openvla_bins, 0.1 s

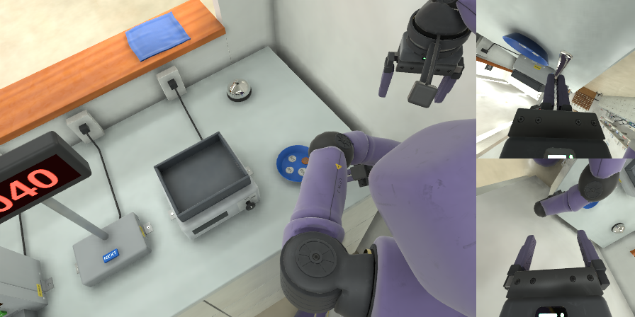R 264 -103 499, 15 51 84, -95 -16 27, 68. L 261 50 836, -66 27 70, 21 96 -17, 4. Camera 827, -15 -51 -85

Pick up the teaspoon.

128 128 128 128 128 128 255 129 125 129 133 140 145 0
